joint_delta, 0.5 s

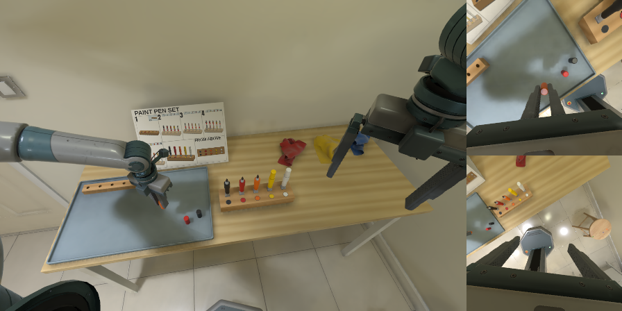R joints 100 47 -74 137 -67 101 -66, 394 -199 488, -1 0 -100, -34 -94 0, 128. L joints 81 62 -116 121 67 -64 -125, 448 346 135, 0 0 -100, -18 -98 0, 20. Torso joints 891. Base. Camera 132 16 815, 65 12 -75, 19 -98 0

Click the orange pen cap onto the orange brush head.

R502500501501502500502500 L549302558443598431604480 B500500500
